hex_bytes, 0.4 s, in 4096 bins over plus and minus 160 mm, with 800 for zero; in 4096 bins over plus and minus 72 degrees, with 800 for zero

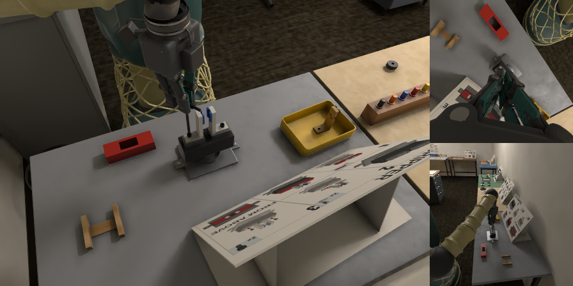R -63 400 385, 2 100 0, 57 -1 82, 4. Camera 601, 0 81 58, 100 0 0

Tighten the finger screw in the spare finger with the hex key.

807807815800800800FF0
